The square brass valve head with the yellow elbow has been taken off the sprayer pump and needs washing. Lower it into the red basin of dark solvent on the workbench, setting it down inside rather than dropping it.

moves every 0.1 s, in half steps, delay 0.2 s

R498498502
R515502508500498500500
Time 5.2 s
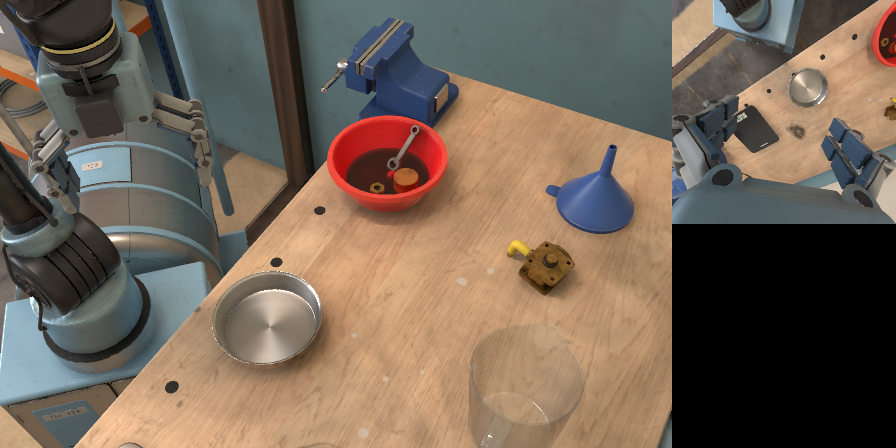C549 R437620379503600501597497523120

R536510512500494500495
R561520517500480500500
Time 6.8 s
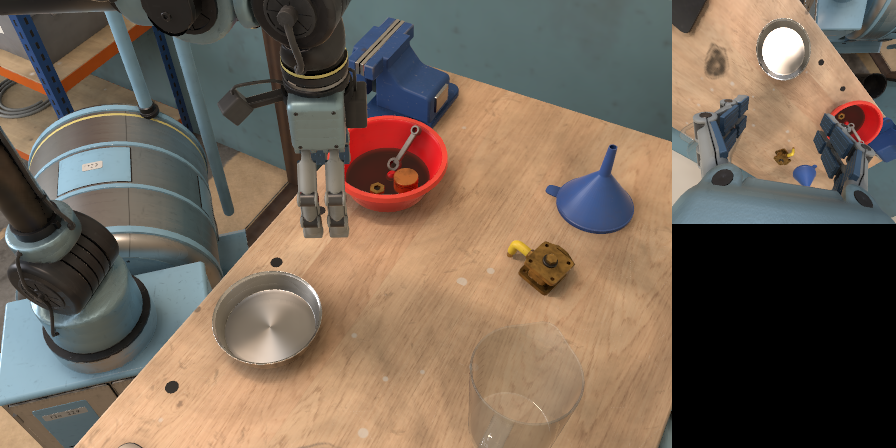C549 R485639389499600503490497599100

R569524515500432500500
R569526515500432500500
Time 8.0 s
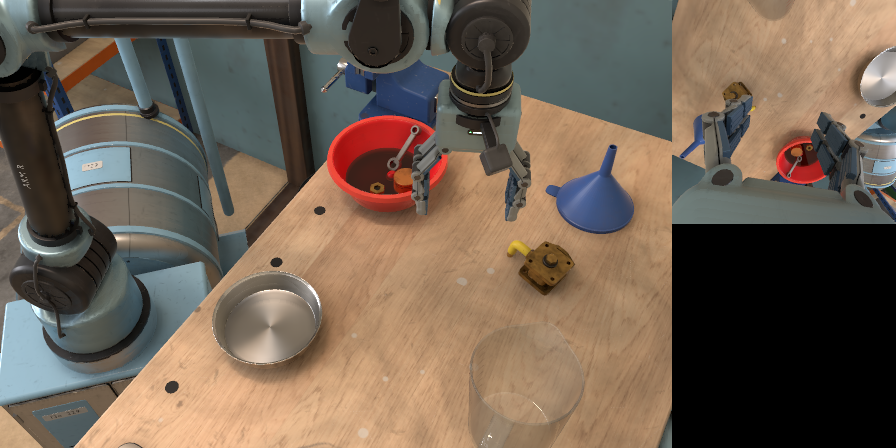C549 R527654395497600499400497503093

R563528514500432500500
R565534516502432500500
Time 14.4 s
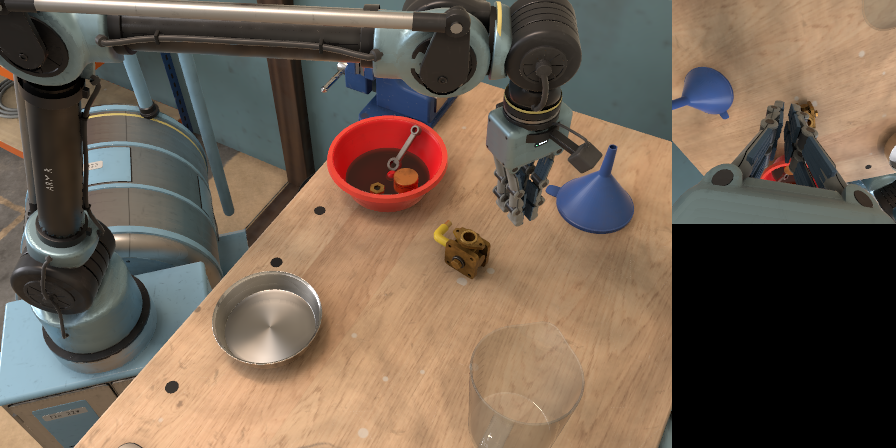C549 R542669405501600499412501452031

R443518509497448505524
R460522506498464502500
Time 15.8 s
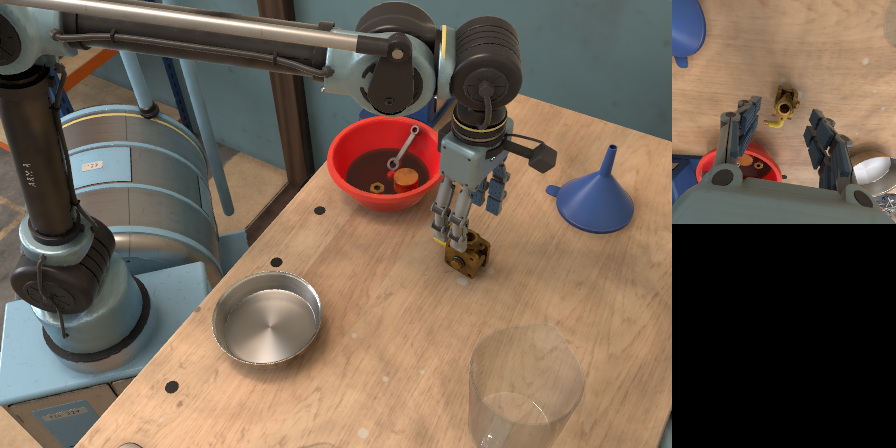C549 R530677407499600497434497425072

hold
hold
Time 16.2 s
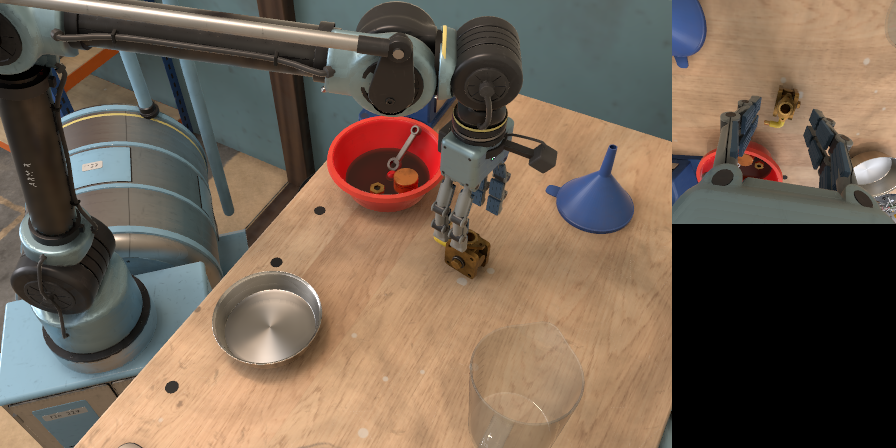C549 R530677407499600497434497425072

R500542502500498500500
R498546500
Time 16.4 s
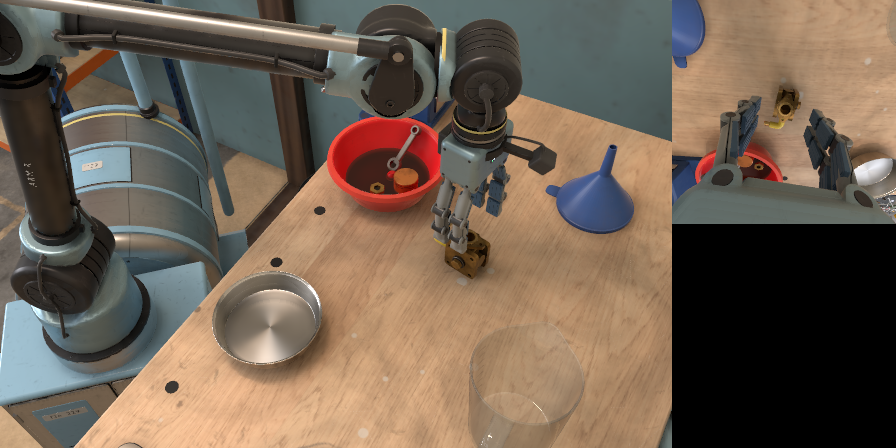C549 R531680407499600497434497425072

R498540500
R498530500
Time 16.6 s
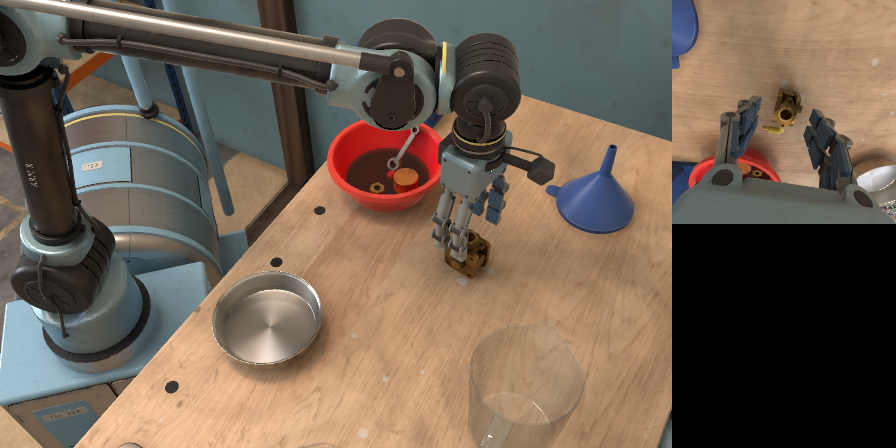C549 R530685407499600497435497424072

R498516500
hold
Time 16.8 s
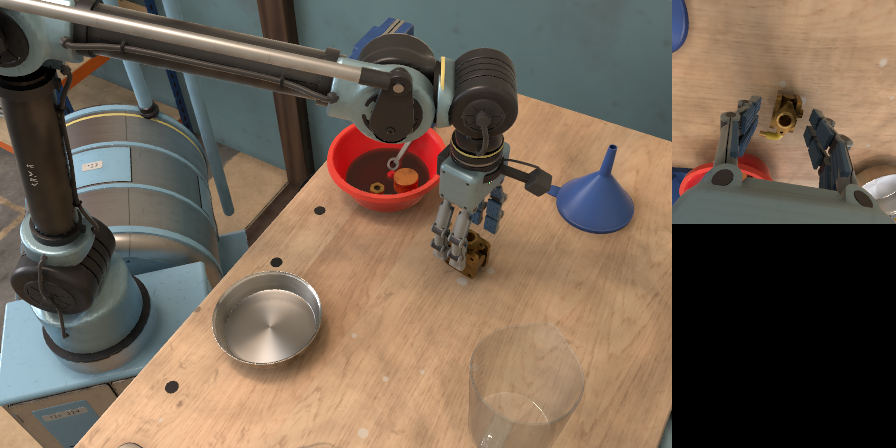C549 R530688407499600497435497424072

hold
R499498504500500500460
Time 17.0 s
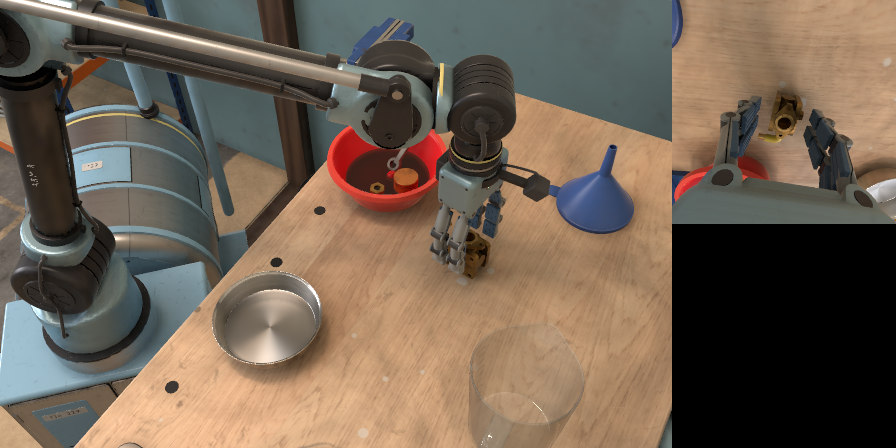C549 R530689406499600497435497424072

R501498504500500500460
R500498502500500500460
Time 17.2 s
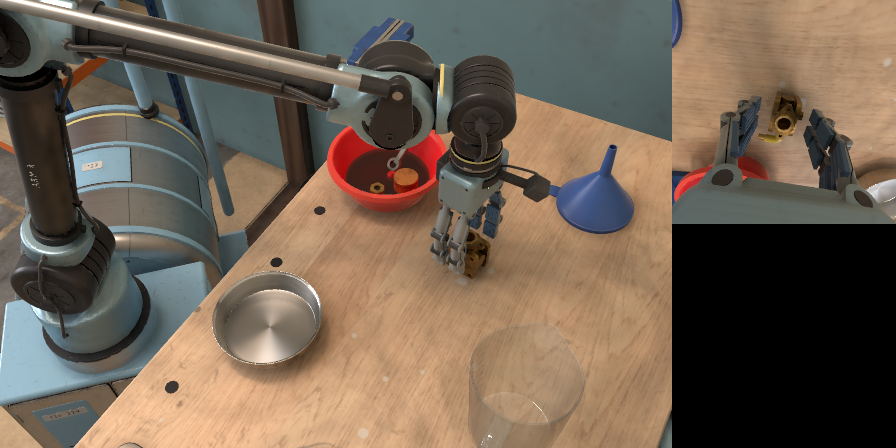C549 R530689406499600497435497424071

R500498502500500500460
R498500502500500500460
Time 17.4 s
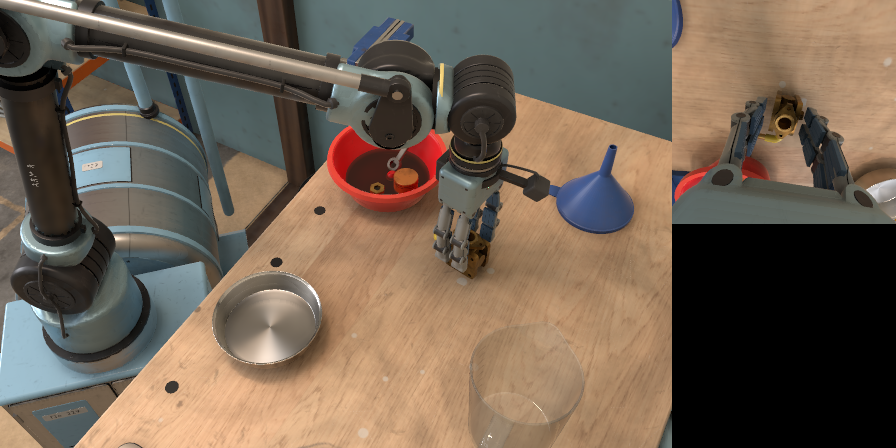C549 R530689407499600497435497424040

hold
hold
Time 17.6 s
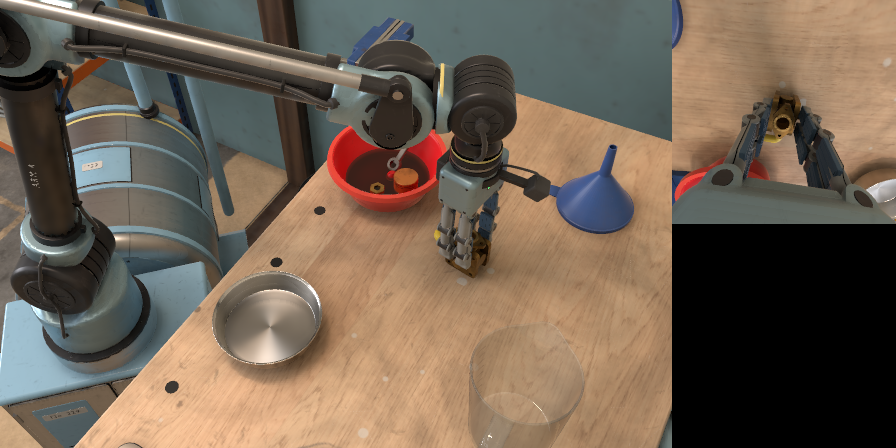C549 R530689407499600497435497424040

hold
R500500502500500500515
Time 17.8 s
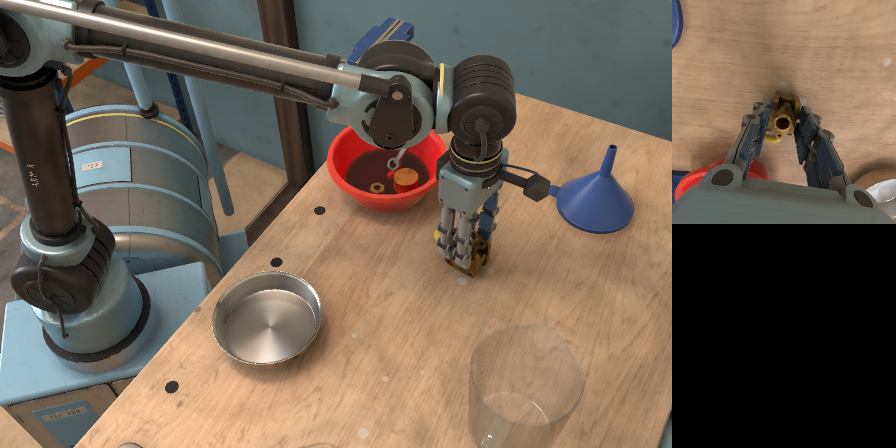C549 R530689407499600497435497424040

R500500502500500500509
hold
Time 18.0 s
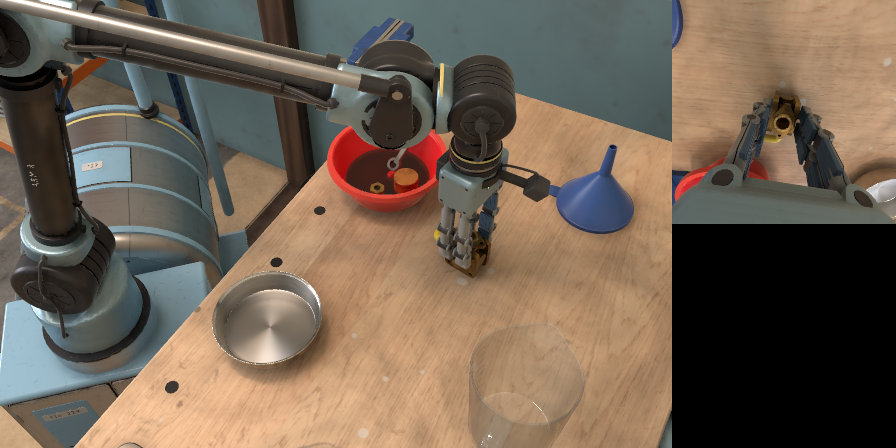C549 R530689407499600497435497424040

hold
R501496504
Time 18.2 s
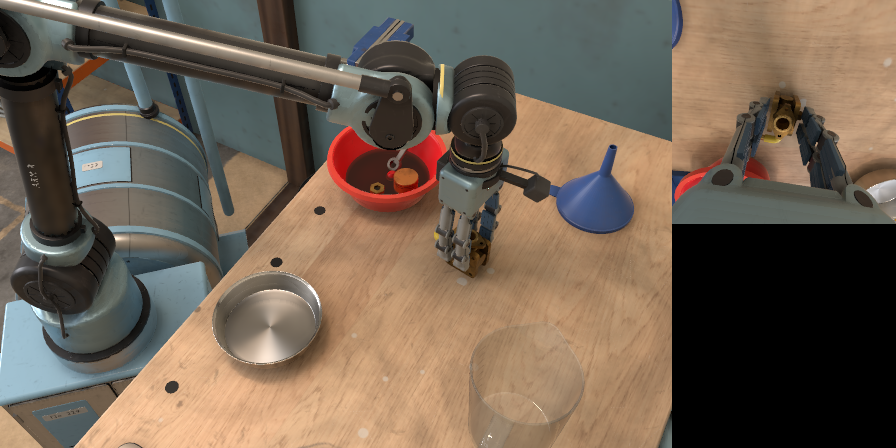C549 R530689406499600497435497424049

R501492504
R501492504498500500460
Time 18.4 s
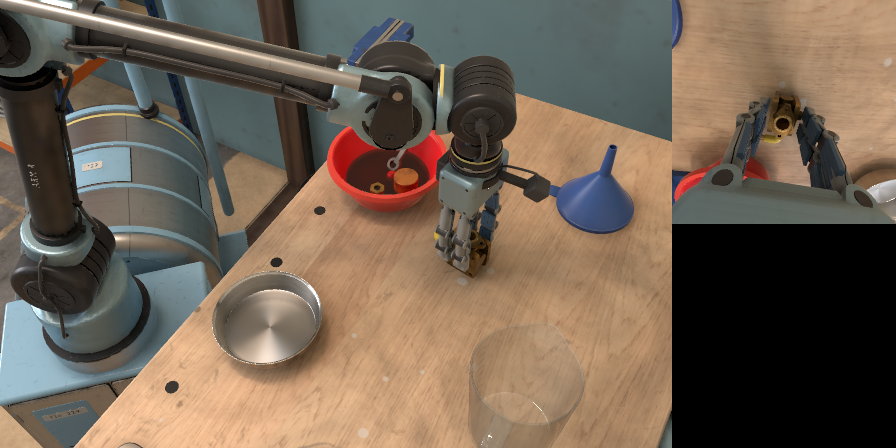C549 R530689407499600497435497424049

R500494502500500500460
R500498502500500500461
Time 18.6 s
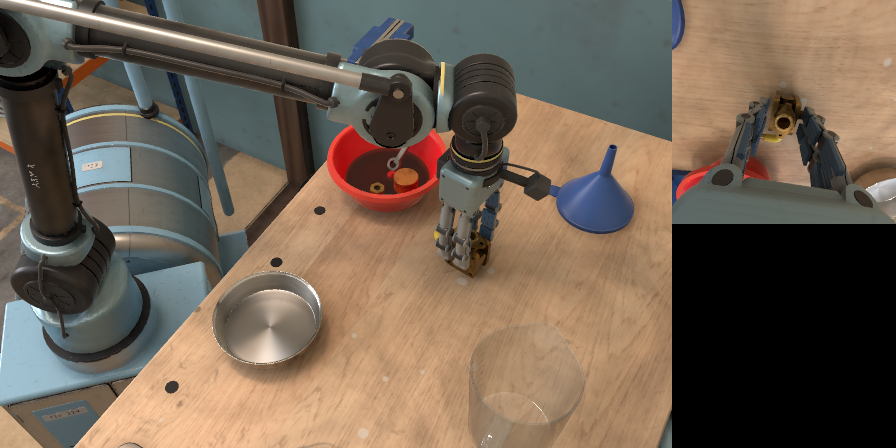C549 R531688407499600497435497424038

hold
hold
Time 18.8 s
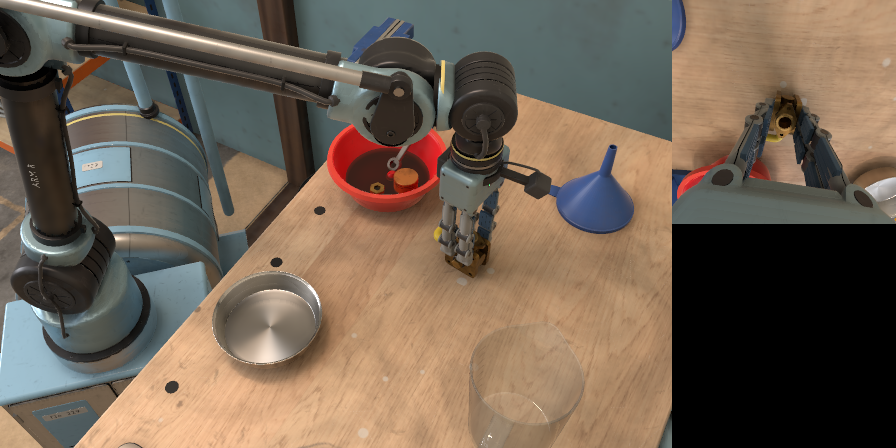C549 R531688407499600497435497424035

hold
R500474502
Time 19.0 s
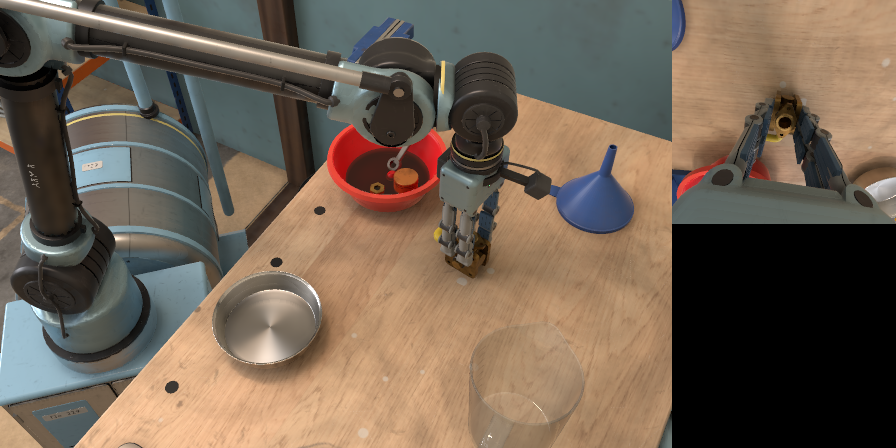C549 R531688407499600497435497424036

R500446500500502500500
R493412507500512500500
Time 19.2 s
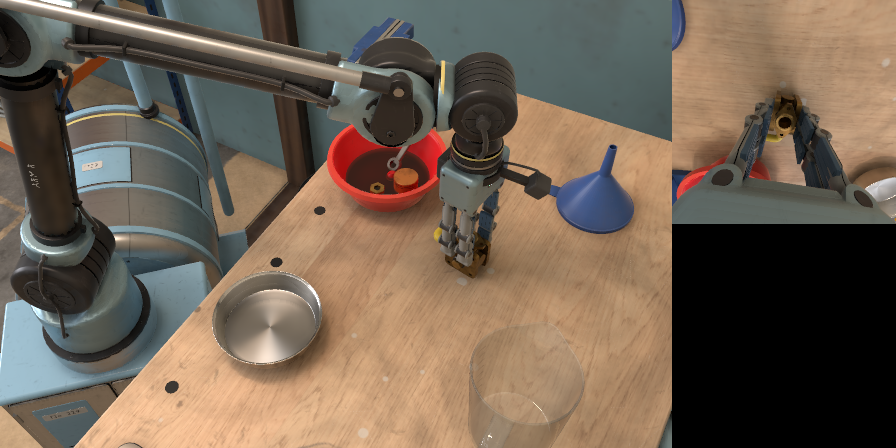C549 R531687407499600497435497424036

R485396519500526500500
R470404543500546500500
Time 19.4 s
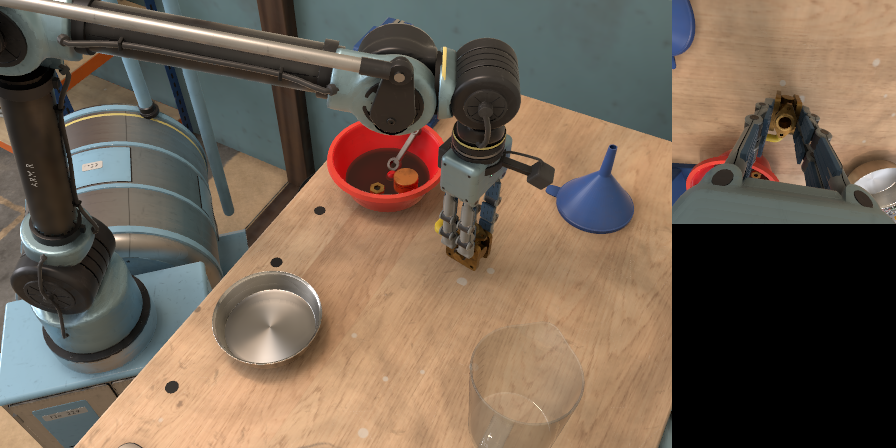C549 R530679407499600497432497426036

R459430561500562500500
R447458577500568500500
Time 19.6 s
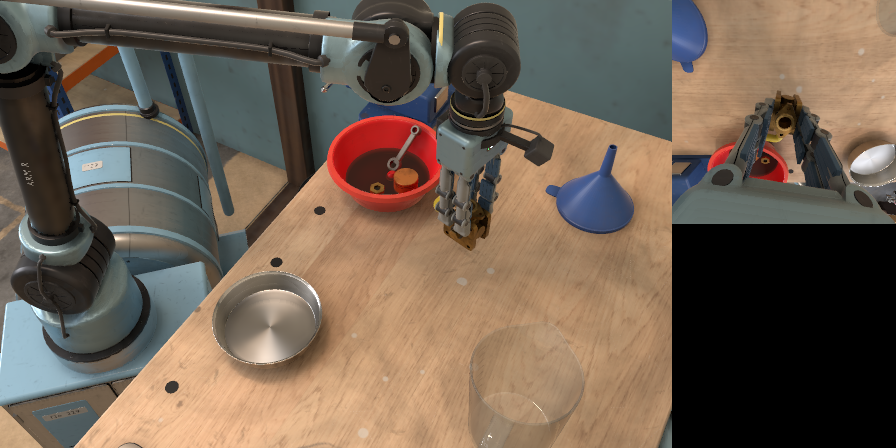C549 R527669410498600498423497437036

R440476582500570500500
R437490585500570500500
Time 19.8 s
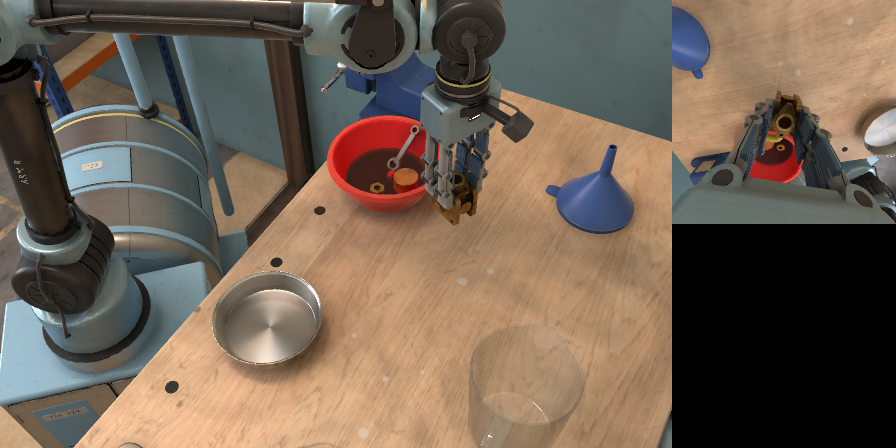C549 R521664417498600498410497457036

R436498583500570500500
R436502583502570502500
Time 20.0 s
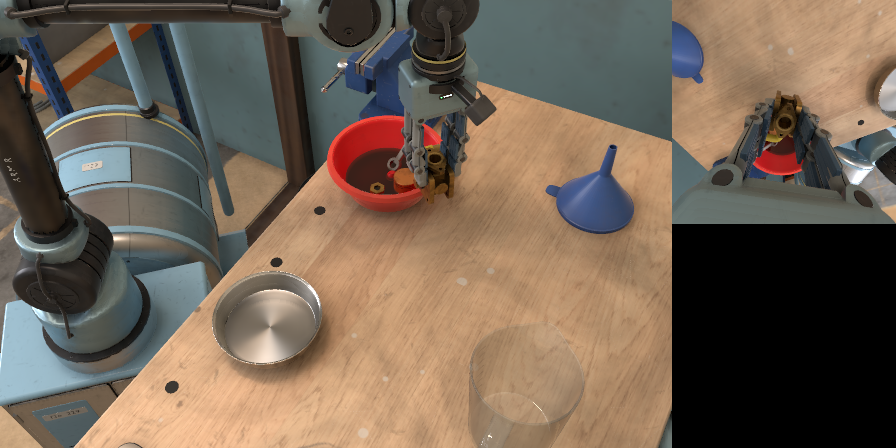C549 R514663425498600498402498481036

R434504581502568502500
R432508582502562502500
